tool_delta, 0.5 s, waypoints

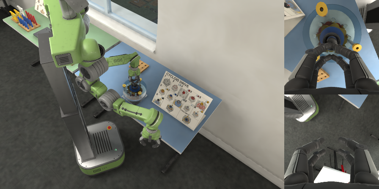R 84 1107 544, 0 100 -1, 98 0 -20, 34, tips 18 -25 146, 18 25 147, -18 25 146, -18 -25 146. L -16 1293 1170, 1 100 0, -98 1 -21, 0, tips 18 5 146, 18 -4 146, -18 -5 146, -18 4 146. Base. Camera 1462, 3 78 63, 100 -4 0

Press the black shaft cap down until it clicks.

R500501500500500500499t500500500i500500500m500500500r500500500 L479490444499499500548t500527501i500472501m500472501r500528501 B500500500
